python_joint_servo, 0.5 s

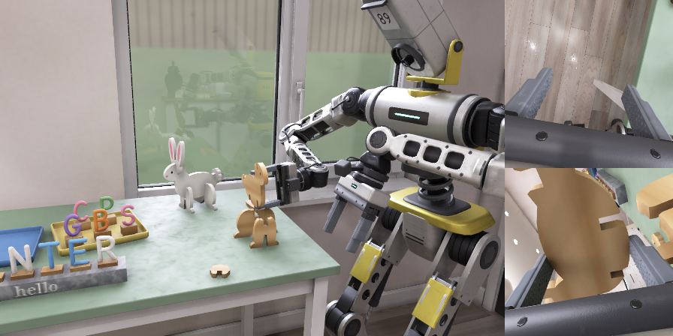R joints 18 62 -68 136 -52 -72 16, 416 -216 907, 100 -2 -6, -5 16 -99, 85. L joints 80 44 -84 125 -118 85 69, 421 114 909, 38 -9 -92, -21 -98 1, 80. Torso joints 369. Base. Camera 967 653 1267, -50 -82 -28, -86 52 2
right.servo_j([0.314, 1.074, -1.188, 2.366, -0.906, -1.258, 0.283])
right.gripper.move(0.085)
left.servo_j([1.393, 0.764, -1.459, 2.184, -2.057, 1.476, 1.205])
left.gripper.move(0.080)
torso.move(0.369)
base.move(0.000, 0.000, 0.000)

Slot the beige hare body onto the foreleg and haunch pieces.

right.servo_j([0.275, 1.049, -1.251, 2.316, -1.072, -1.253, 0.209])
right.gripper.move(0.071)
